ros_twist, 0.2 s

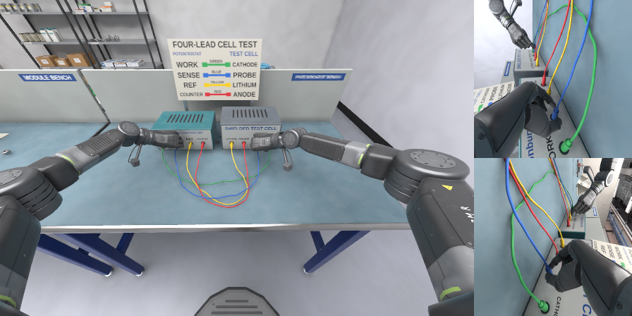R 675 -94 50, 70 1 -72, -1 100 0, 2, tips 15 34 124, 17 57 126, 7 44 64, -10 43 57, -22 42 51. L 696 285 49, 70 -2 -72, 3 100 0, 14, tips 14 -27 124, 16 -67 125, 6 -43 74, -10 -40 66, -21 -39 60. Base. Head 0 40. Camera 105 1 522, 73 0 -68, 0 -100 0

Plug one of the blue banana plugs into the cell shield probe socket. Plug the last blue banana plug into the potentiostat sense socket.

right_twist: {linear: {x: 0.007, y: 0.002, z: 0.008}, angular: {x: 0.00, y: 0.00, z: 0.00}}
right_gripper: {position: 0.001}
right_thumb: {thumb_x: 0.000, thumb_y: 0.000, thumb_z: 0.000}
right_index: {index_x: 0.000, index_y: 0.000, index_z: 0.000}
right_middle: {middle_x: 0.000, middle_y: 0.000, middle_z: 0.000}
right_ring: {ring_x: 0.000, ring_y: 0.000, ring_z: 0.000}
right_little: {little_x: 0.000, little_y: 0.000, little_z: 0.000}
left_twist: {linear: {x: 0.000, y: 0.000, z: 0.000}, angular: {x: 0.00, y: 0.00, z: 0.00}}
left_gripper: {position: 0.014}
left_thumb: {thumb_x: 0.000, thumb_y: 0.000, thumb_z: 0.000}
left_index: {index_x: 0.000, index_y: 0.000, index_z: 0.000}
left_middle: {middle_x: 0.000, middle_y: 0.000, middle_z: 0.000}
left_ring: {ring_x: 0.000, ring_y: 0.000, ring_z: 0.000}
left_little: {little_x: 0.000, little_y: 0.000, little_z: 0.000}
cmd_vel: {linear: {x: 0.000, y: 0.000}, angular: {z: 0.00}}
head: {pan: 0.00, tilt: 0.00}
